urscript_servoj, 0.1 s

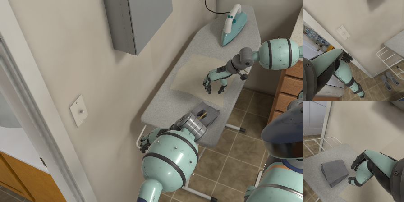R joints 78 102 -85 124 85 -42 7, 420 -434 1003, 4 5 -100, 96 28 6, 29, tips 15 25 124, 21 68 126, 4 69 125, -13 70 122. L joints 122 32 -90 127 -95 90 -85, 427 53 1191, 0 0 -100, -100 0 0, 96, tips 15 12 123, 21 -106 124, 4 -106 125, -13 -107 122. Torso joints 432. Camera 117 577 2097, 36 -57 -74, -89 -45 -8
servoj([1.3694, 1.7873, -1.4874, 2.1578, 1.4858, -0.7402, 0.1299]) # right
rq_move(179) # right
set_thumb([0.015, 0.025, 0.124]) # right
set_index([0.021, 0.068, 0.126]) # right
set_middle([0.004, 0.069, 0.125]) # right
set_ring([-0.013, 0.070, 0.122]) # right
servoj([2.1378, 0.5537, -1.5720, 2.2098, -1.6634, 1.5792, -1.4871]) # left
rq_move(0) # left
set_thumb([0.015, 0.012, 0.123]) # left
set_index([0.021, -0.106, 0.124]) # left
set_middle([0.004, -0.106, 0.125]) # left
set_ring([-0.013, -0.107, 0.122]) # left
set_torso([0.432])

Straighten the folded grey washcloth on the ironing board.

servoj([1.3494, 1.7266, -1.4697, 2.2071, 1.2654, -0.8632, 0.4439]) # right
set_thumb([0.015, 0.025, 0.125]) # right
set_middle([0.004, 0.068, 0.125]) # right
servoj([2.1386, 0.5542, -1.5712, 2.2105, -1.6621, 1.5796, -1.4868]) # left
